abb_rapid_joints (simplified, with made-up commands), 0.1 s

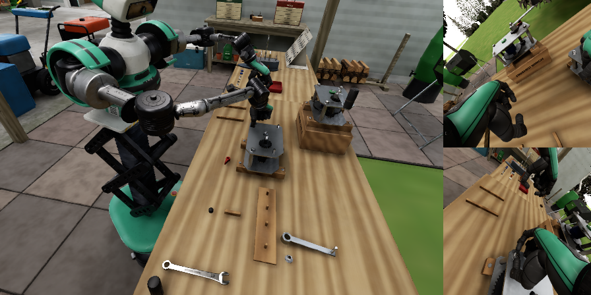R joints 89 13 -83 67 102 -62 -36, 542 96 959, 0 0 -100, 8 100 0, 6, tips 16 32 106, 21 63 108, 7 44 71, -10 41 64, -21 40 58. L joints 88 75 -74 120 60 -79 61, 501 300 1023, 0 0 -100, -97 -26 0, 16, tips 17 -25 106, 17 -68 107, 6 -43 74, -10 -40 66, -21 -39 60. Torso joints 256. Base. Camera 662 -687 1447, -24 74 -62, 93 35 5
T_ROB_R: MoveAbsJ [89.2,12.8,-82.5,67.4,102.1,-61.6,-36.0], v10, fine, tool0;
T_ROB_R: g_MoveTo 6.3;
T_ROB_R: Set_thumb [15.9,32.1,105.6];
T_ROB_R: Set_index [20.9,62.5,107.9];
T_ROB_R: Set_middle [6.6,44.2,71.4];
T_ROB_R: Set_ring [-9.6,40.7,64.3];
T_ROB_R: Set_little [-21.4,39.9,57.6];
T_ROB_L: MoveAbsJ [88.1,75.1,-73.5,120.1,60.5,-79.4,60.6], v10, fine, tool0;
T_ROB_L: g_MoveTo 15.9;
T_ROB_L: Set_thumb [17.3,-24.9,106.4];
T_ROB_L: Set_index [17.1,-68.4,107.4];
T_ROB_L: Set_middle [6.4,-43.3,74.1];
T_ROB_L: Set_ring [-9.9,-40.2,66.1];
T_ROB_L: Set_little [-21.3,-38.9,59.7];
Set_torso [256.4];
Set_base [0.0,0.0,0.0];

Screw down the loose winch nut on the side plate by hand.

T_ROB_R: g_MoveTo 2.5;
T_ROB_R: Set_thumb [6.3,34.1,105.8];
T_ROB_R: Set_index [28.6,58.4,107.9];
T_ROB_R: Set_middle [6.6,44.2,71.1];
T_ROB_R: Set_ring [-9.6,40.6,63.9];
T_ROB_R: Set_little [-21.3,39.9,57.7];
T_ROB_L: g_MoveTo 16.1;
T_ROB_L: Set_thumb [17.4,-24.8,106.4];
T_ROB_L: Set_index [17.1,-68.3,107.5];
T_ROB_L: Set_middle [5.8,-43.5,74.4];
T_ROB_L: Set_ring [-10.0,-40.2,66.1];
T_ROB_L: Set_little [-21.2,-39.0,59.7];
Set_base [0.1,0.0,0.0];
